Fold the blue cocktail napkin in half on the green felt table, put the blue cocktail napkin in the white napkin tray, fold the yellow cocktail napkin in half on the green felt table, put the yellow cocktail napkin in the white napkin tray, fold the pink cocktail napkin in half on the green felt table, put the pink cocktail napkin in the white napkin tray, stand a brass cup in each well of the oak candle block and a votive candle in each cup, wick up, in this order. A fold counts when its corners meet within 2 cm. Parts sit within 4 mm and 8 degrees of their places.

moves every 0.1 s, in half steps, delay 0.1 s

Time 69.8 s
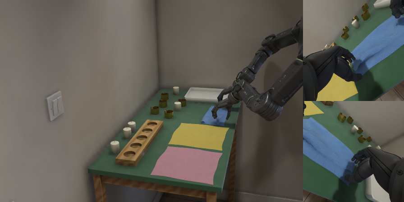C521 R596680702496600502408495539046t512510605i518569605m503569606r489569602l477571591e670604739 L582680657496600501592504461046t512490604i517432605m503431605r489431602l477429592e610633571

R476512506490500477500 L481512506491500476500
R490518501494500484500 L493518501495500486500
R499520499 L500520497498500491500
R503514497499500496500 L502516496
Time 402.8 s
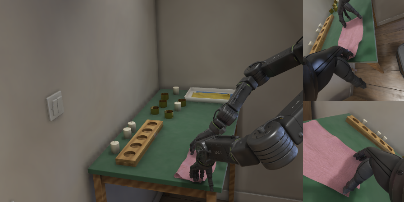C521 R546686574497599486405501532081t506486601i518587605m504587605r490589602l476551592e616615626 L540684515509599488527486405081t513510603i518411604m503411605r490410602l477412586e569605437

L507502475
L508500473
L507500478
L506498483
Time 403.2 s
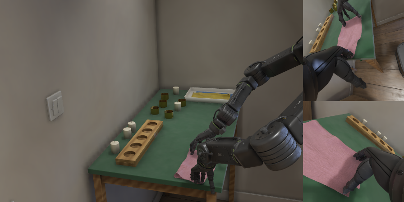C521 R546686574497599486405501532081t506486601i518587605m504587605r490589602l476551592e616615626 L540684512509599488527486405081t513510603i518411604m503411605r490410602l477412586e571604435

L505498490
hold
hold
hold
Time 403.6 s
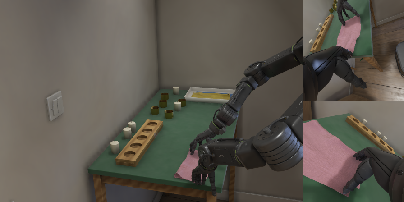C521 R546686574497599486405501532081t506486601i518587605m504587605r490589602l476551592e616615626 L541684509509599488527486405081t513510603i518411604m503411605r490410602l477412586e572604433

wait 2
R503492503 L503490497501498501500
R504482502 L506478495501494501500
R507470499500498497500 L508464500501488501500
R514460498502496496500 L511454512501480501500
R523462495503494494500 L513454529501476501500
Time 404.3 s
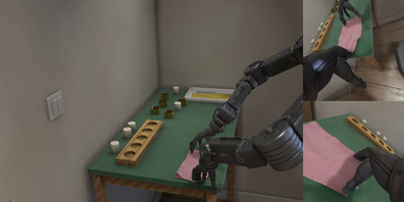C521 R546684574497599486405502532081t506486601i518587605m504588605r490589602l476551592e616614627 L541682509509599489530486406081t513510603i518411604m503411605r490410602l477412586e572602431

R521474497503494494500 L509468527
L506484519500490500500
hold
L503498503
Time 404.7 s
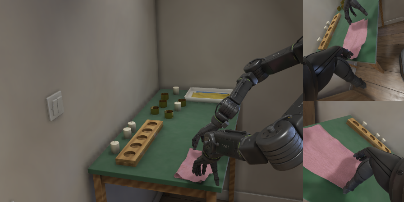C521 R549679573500599488405504530081t506486601i518587605m504588605r490589602l476551592e616611629 L543676512510599490540487409081t513510603i518411604m503411605r490410602l477412586e572602431

R501498499
hold
R503498500 L503498500
hold
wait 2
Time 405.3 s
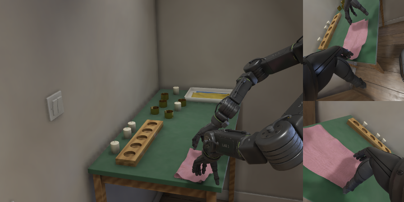C521 R549679573501599488405504529081t506486601i518587605m504588605r490589602l476551592e616611629 L543676513510599490540487409081t513510603i518411604m503411605r490410602l477412586e572602431

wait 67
R509496498501498499500t507505503i500501500l499512501 L505498512500496500500
R517494495t507504502i500502499m500502500r500501500l500536494 L508496523500494500500
R527492491502494496500 L511496539500488500500
R534492490503492494500m500501500l499522493 L515496552501484501500
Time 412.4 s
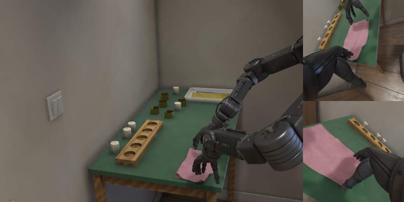C521 R550679573502599488404505529081t512489603i518588604m504589605r490589602l475574591e617611629 L543676515510599490542487410081t513510603i518411604m503411605r490410602l477412586e572602432

R537492487505490493500l501507497 L516496559501480501500
R536494489505490493500 L517498563501480501500
R533498489503490494500 L516500564501478501500
R530502491503488494500 L516506564501478501500
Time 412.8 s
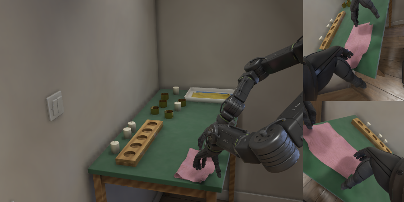C521 R556678571506599491403508524081t513490603i518589604m504590605r490590602l476587586e617611630 L545675524511599492552487415081t513510603i518411604m503411605r490410602l477412586e571607437

R527506491502488496500l500501499 L516514562503476503500
R523512492502488496500 L515522557503478503500
R519520494 L512530546503482503500
R514528495501494499500 L507536534
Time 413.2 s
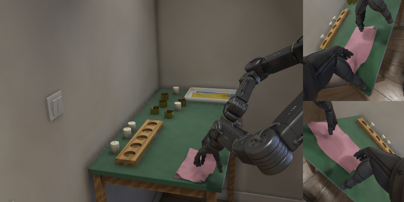C521 R560679570509599492402510517081t513490603i518589604m504590605r490590602l477586587e618611631 L548678534511599494562489423081t513510603i518411604m503411605r490410602l477412586e570614445

R510528496e499508493 L505534520501494501500
R506526497 L501530510
hold
R503510500
